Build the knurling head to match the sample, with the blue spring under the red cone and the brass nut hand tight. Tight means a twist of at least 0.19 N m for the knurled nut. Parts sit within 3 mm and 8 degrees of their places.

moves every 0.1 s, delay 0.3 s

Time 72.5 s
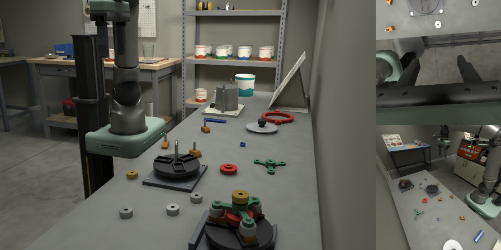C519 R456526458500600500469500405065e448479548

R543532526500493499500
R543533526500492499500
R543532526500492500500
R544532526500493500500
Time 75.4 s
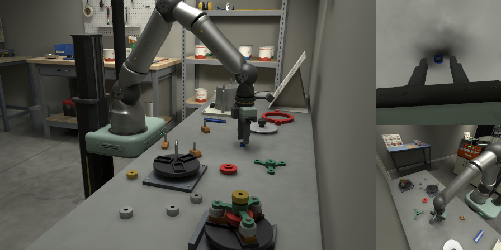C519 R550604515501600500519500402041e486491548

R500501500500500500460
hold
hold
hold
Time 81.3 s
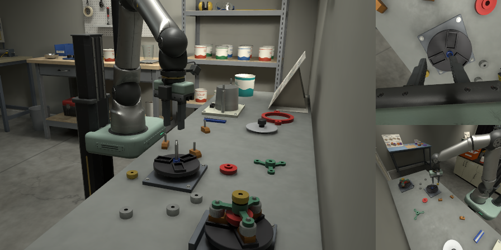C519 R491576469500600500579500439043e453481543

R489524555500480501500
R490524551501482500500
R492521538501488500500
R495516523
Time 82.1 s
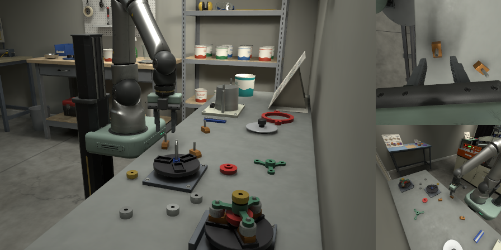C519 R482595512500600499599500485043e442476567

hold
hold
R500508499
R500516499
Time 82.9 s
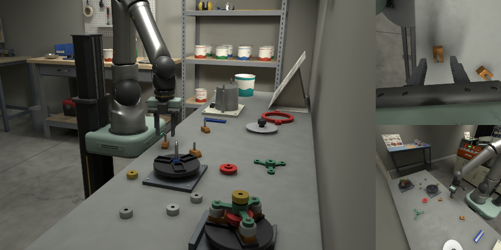C519 R482599512500600500599500486043e444476564

R500505500
R500502500
hold
R500500500
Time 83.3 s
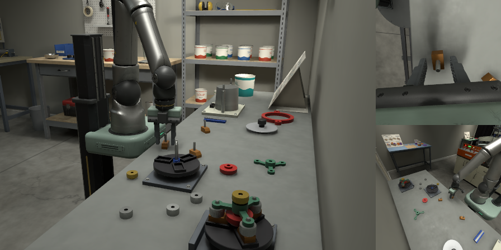C519 R482606512500600500599500486043e448477558

R500500500500500500460
R500500500500500500460
R500500500500500500462
hold
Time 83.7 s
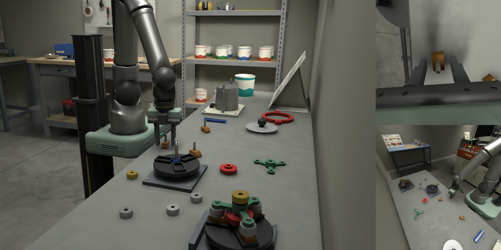C519 R482607512500600500599500486043e448477557

hold
hold
R501491497
R504483491500503500500
R510477475500510500500
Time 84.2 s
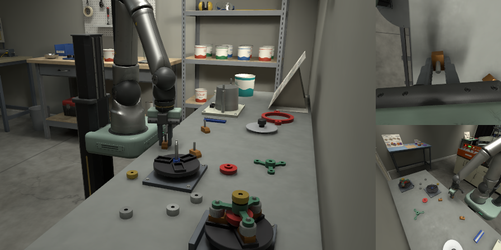C519 R482607512500600500599500486020e448477557

R515475460500517500500
R518477451500522500500
R520481447500524500500
R522486445500525500500
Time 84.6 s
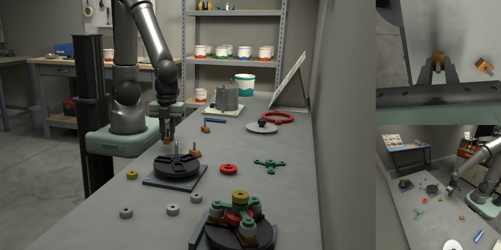C519 R485599504500600500597500475020e447477558

R521490446500524500500
R520495448499522500500
R518500452499519500500
R513505468499511500500
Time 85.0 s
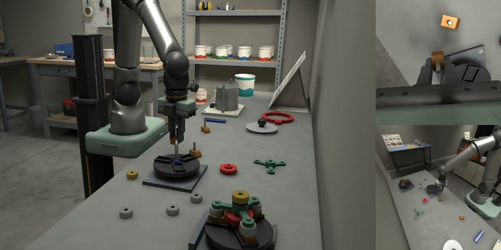C519 R494591481500600501581500442020e454480546

R506508484499504499500
R502506495
R500502499500500500500
hold
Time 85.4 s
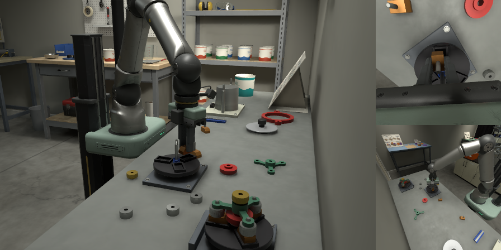C519 R501592463499600500566500425020e463487532

R500499500
hold
R501501500
R501503501
R500505500
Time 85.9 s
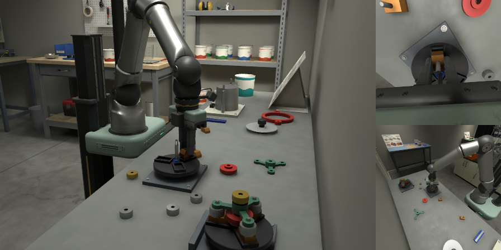C519 R501593463500600500566500424020e464488531

R500505500
R500505500
R500504500
R500502500
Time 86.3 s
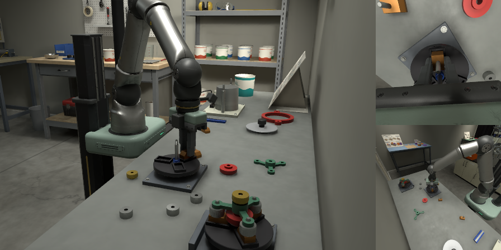C519 R501595463500600500566500425020e464488530

hold
hold
R500500500500500500510
R500500500500500500507
R500499500
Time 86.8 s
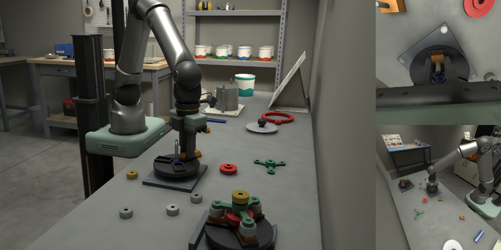C519 R501596463500600500566500425020e465489530

R500490500
R500478500
R499464501
R500457503500500500515
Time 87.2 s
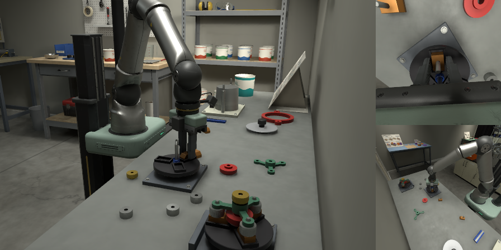C519 R501596463500600500566500425027e465489530

R502469513500499500500
R506486527500495500500
R509498544500487500500
R511504556500479500500
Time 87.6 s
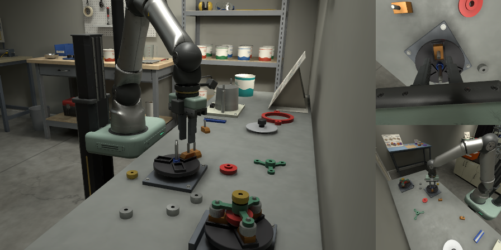C519 R501580464500600499566499425042e460484537

R512507561501474500500
R513508562501472500500
R513510562500471500500
R512510561500471500500
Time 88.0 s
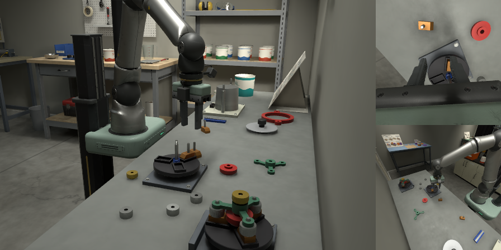C519 R505579481500600499579499438042e456480547

R512511561500472501500
R512512561500472501500
R512512561501471500500
R512513560501472500500
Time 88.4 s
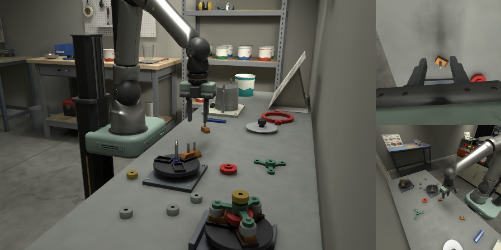C519 R510583509501600499598499478042e451477559

R512514558501475500500
R511515555501479500500
R508514542501487500500
R505511526500495499500
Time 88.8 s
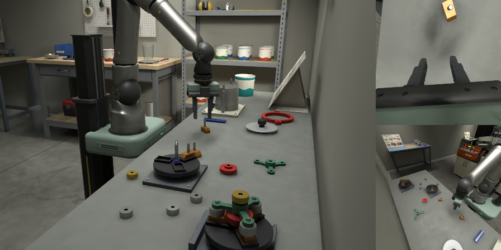C519 R516589536500600499598500522042e449476565

R503506511500499499500
R501502503
R501500500501500500500
R500500500
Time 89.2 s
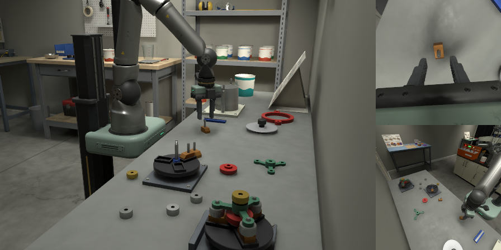C519 R519595554500600499591500542042e451477566

hold
hold
hold
R500508499500499500500
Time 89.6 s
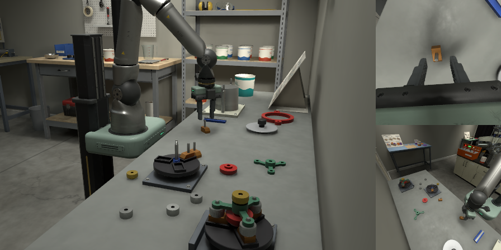C519 R519595555500600500591500543042e452477566

R499516498500498500500
R499520497
R499520497500498500500
R500516498
R500511500
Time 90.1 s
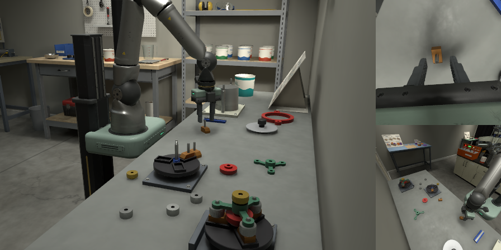C519 R519599555500600500590500544042e454477564

R499506500
hold
R500500500
R500500500500500500460
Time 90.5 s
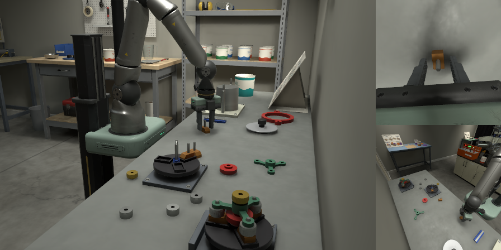C519 R519606554500600500589500545042e460479561

R500500500500500500460
R500500500500500500460
R500500500500500500480
hold
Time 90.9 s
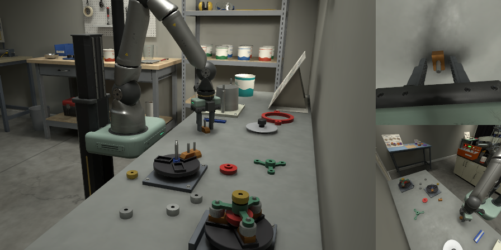C519 R519607554500600500589500545042e461479561

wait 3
R499493494500501500500
R497486486500504500500
R494481472500514500500
R491478460500525500500
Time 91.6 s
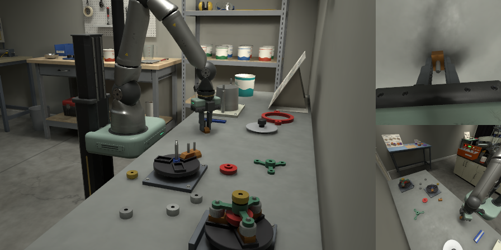C519 R519606554500600500589500545020e461479561

R491480459500532500500
R492483463500536500500
R493486466500536501500
R492486466500536501500
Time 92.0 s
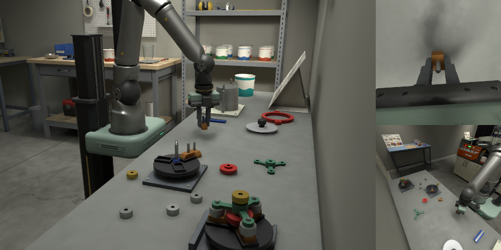C519 R516598540501600500598499519020e454477562

R492486466499537500500
R492487466499537500500
R492487466500536500500
R493488465500536500500
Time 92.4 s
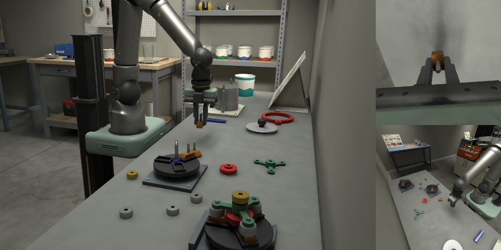C519 R512591524500600500593500463020e451477561

R493488466500536500500
R493488466500536500500
R492488466500537500500
R492488466500537500500
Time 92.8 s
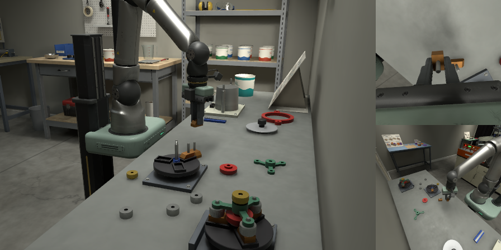C519 R509586509500600500559500419020e451477559

R492489465500536500500
R492490465500536500500
R492490465500536500500
R492490465500536500500
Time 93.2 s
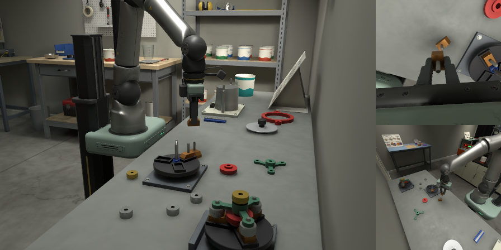C519 R506580494500600500506500400020e453478555

R492491465500537500500
R493491465500537500500
R493492464499536500500
R492494463499536500500
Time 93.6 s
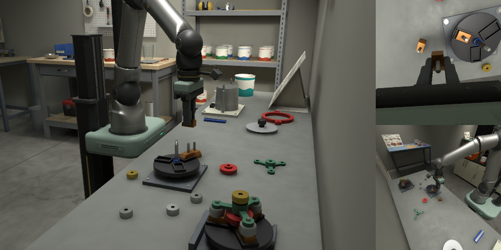C519 R502576478500600500451501413020e457480548

R491496460500536500500
R490499456500533500500
R491508462500523500500
R494520473500512500500
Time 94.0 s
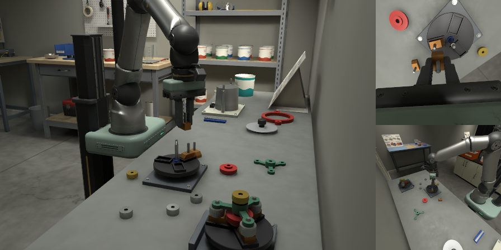C519 R499573462500600500412500452020e462483540

R497534486
R499543496499501500500
R500536501
R500522501
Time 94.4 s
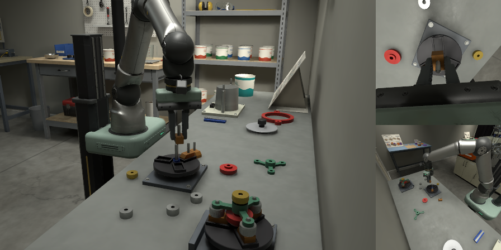C519 R495579447500600501402500481020e467490529

R500509500
hold
hold
hold
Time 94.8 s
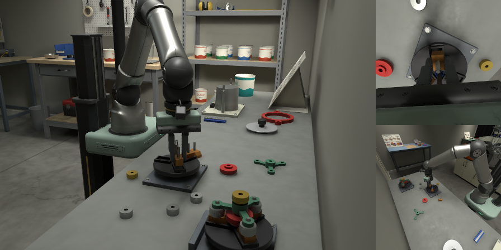C519 R495593447500600500402500481020e470493524

R501502500
R501504500
R501504500
R500504500
R500505500
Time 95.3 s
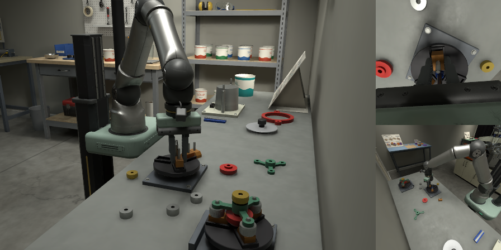C519 R496593447500600500402500481020e471494524

R500504500
R500502500
hold
hold
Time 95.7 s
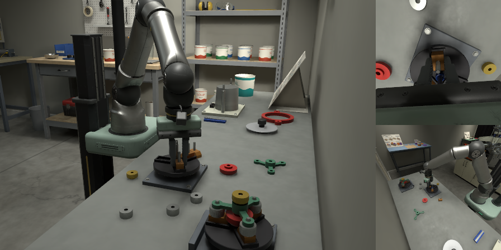C519 R496596447500600500402500481020e471494523

hold
R500500500500499500510
R500500500500499500507
hold
hold
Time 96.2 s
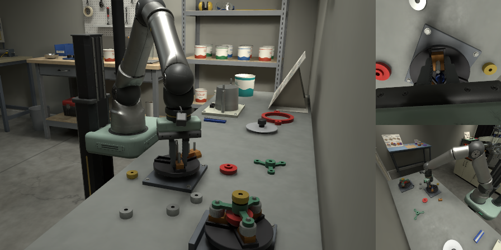C519 R496596447500600500402500481020e471495523

R500495500
R500486501
R500471501
R500456502
R502456510500497500515
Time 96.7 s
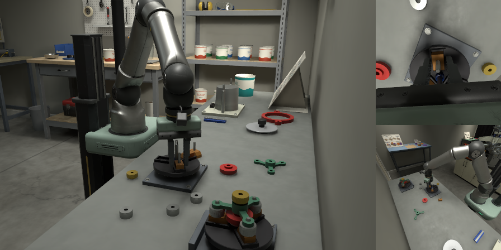C519 R496595447500600500402500480027e471494523

R507469524500493500500
R511487538500488500500
R513504550501485500500
R515515554501483500500
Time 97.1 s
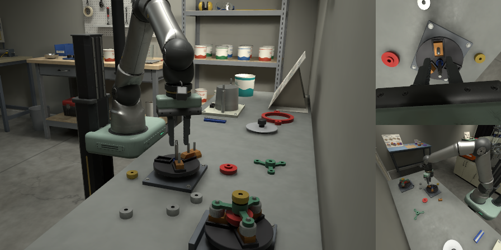C519 R496579449500600500402500478039e467490529

R514522554500483500500
R514528552500483500500
R513531548500484500500
R510528538500488500500
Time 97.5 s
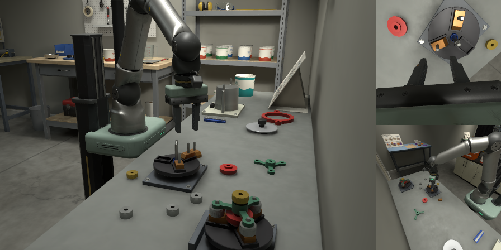C519 R502579469500600500409500458042e463483542

R506522525501494500500
R503514513501497500500
R501506505
R500501501500500500500
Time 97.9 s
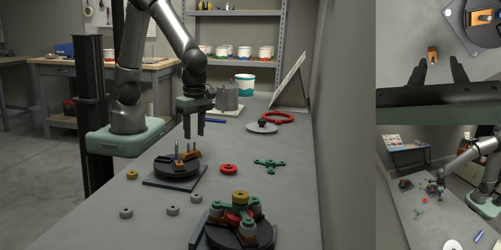C519 R507591490500600499421500438042e461481549

hold
hold
hold
R501507499
R501515499
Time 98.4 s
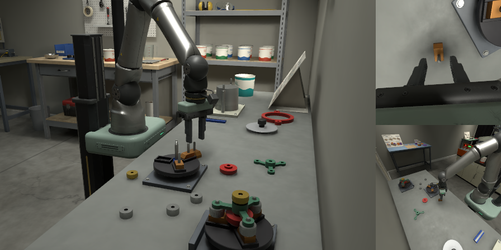C519 R508595493500600500423500436042e462481549

R500521499
R499521500
R500517500
R500511499
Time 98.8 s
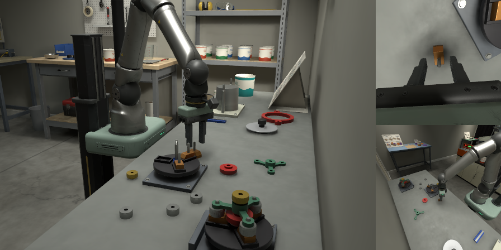C519 R508600493500600500423500436042e464482547

R500505499
R500502500
hold
R500500500500500500460
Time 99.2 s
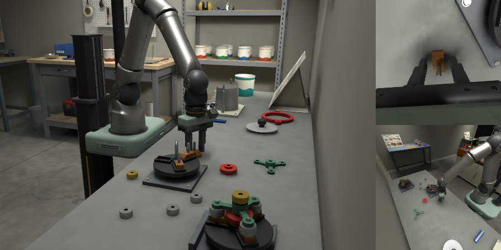C519 R508606492500600500423500436042e468484544

R500500500500500500460
R500500500500500500469
hold
hold
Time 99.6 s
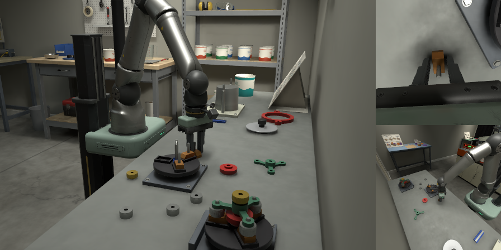C519 R508606492500600500423500436020e468484543

hold
R498493498
R495484494500498500500
R489473484500493500500
R482465474500487500500
R477463468500483500500
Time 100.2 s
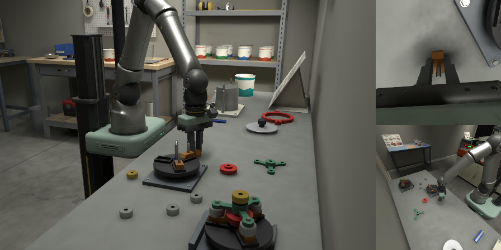C519 R507604492500600500423500436020e467484544

R475463465500481500500
R475465464500480501500
R474468463500480501500
R475474464499483500500
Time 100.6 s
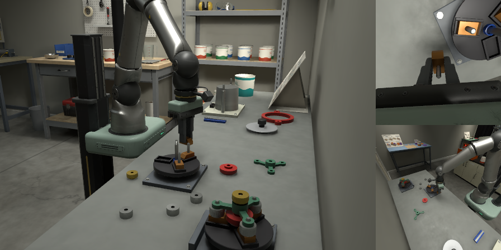C519 R499589480501600500439500421020e460482545

R477482468499487500500
R484498478500492500500
R492516488500497500500
R498532496
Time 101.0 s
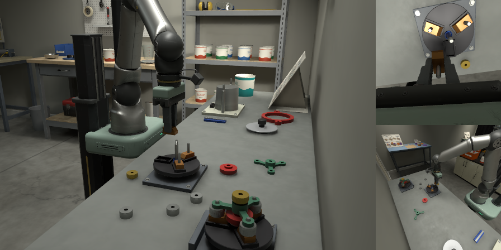C519 R488576464500600500463500407020e456482542

R500539500
R500531500
R500518500
R500508500
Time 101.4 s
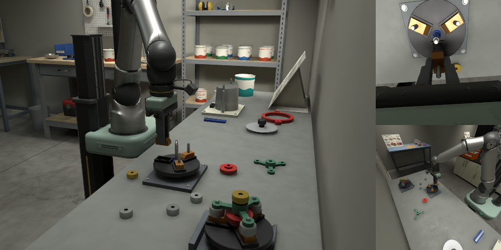C519 R484586459500600500467500406020e457484536

hold
hold
hold
R500501500500499500500
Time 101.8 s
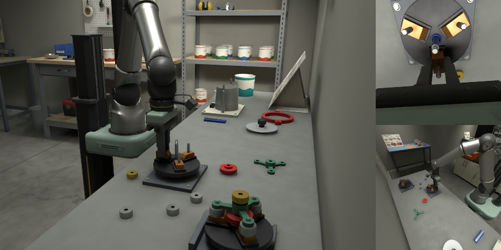C519 R484593459500600500467500406020e460486532

R501503501
R501504501
R500504500
R500504500
R500504500
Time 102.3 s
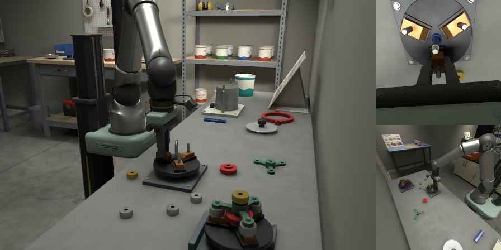C519 R484594459500600500468500405020e460486532

R500503500
hold
hold
R500500500500500500510
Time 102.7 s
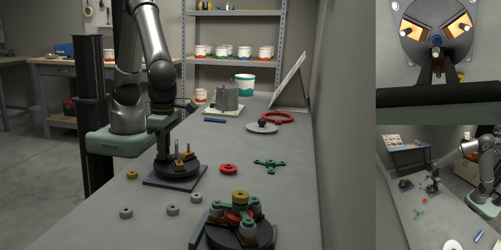C519 R485596459500600500468500405020e460487531

R500500500500500500507
R500498500
R500491500
R500480500
